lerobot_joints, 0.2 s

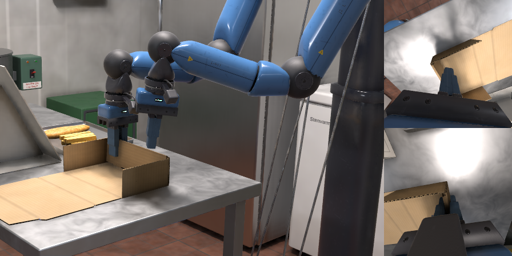R joints -7 18 78 0 -96 81, 545 -154 43, 1 0 -100, -96 -29 -1, 14. L joints -24 19 89 0 -101 -83, 526 13 108, 10 -5 -99, 95 -29 11, 0. Torso joints 819. Base. Camera 1125 1331 512, -46 -85 -25, -89 46 4
{"right_j1.pos": -7.5, "right_j2.pos": 18.1, "right_j3.pos": 78.0, "right_j4.pos": 0.0, "right_j5.pos": -95.7, "right_j6.pos": 80.8, "right_grip.pos": 14, "left_j1.pos": -24.2, "left_j2.pos": 18.7, "left_j3.pos": 88.5, "left_j4.pos": 0.4, "left_j5.pos": -100.9, "left_j6.pos": -83.0, "left_grip.pos": 0, "t1.pos": 818.6, "forward.pos": 0.0, "left.pos": 0.0, "turn_left.pos": 0.0}

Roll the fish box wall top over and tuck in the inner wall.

{"right_j1.pos": -7.5, "right_j2.pos": 18.3, "right_j3.pos": 77.0, "right_j4.pos": 0.0, "right_j5.pos": -95.6, "right_j6.pos": 80.7, "right_grip.pos": 11, "left_j1.pos": -26.2, "left_j2.pos": 14.7, "left_j3.pos": 93.1, "left_j4.pos": 0.6, "left_j5.pos": -99.1, "left_j6.pos": -63.8, "left_grip.pos": 0, "t1.pos": 818.3, "forward.pos": 0.2, "left.pos": 0.0, "turn_left.pos": 0.0}
